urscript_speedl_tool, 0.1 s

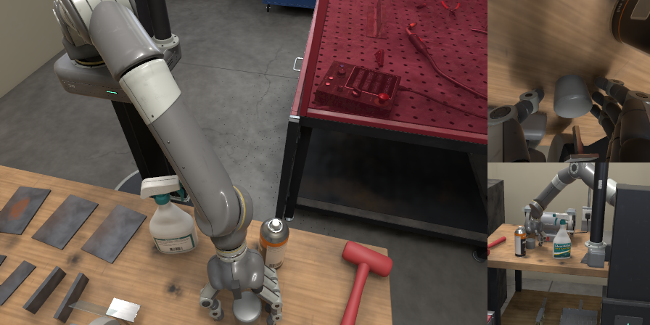R 0 714 207, 13 94 -31, 99 -10 11, 90, tips 0 -58 176, 30 55 178, 0 55 178, -30 55 178. Camera 744, 0 75 66, 100 0 0

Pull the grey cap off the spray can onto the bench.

speedl(in_tool([-0.044, 0.013, -0.140, 0.00, 0.00, 0.00]), a=5)
rq_move(111)
set_thumb([0.000, 0.000, 0.000])
set_index([0.000, 0.000, 0.000])
set_middle([0.000, 0.000, 0.000])
set_ring([0.000, 0.000, 0.000])
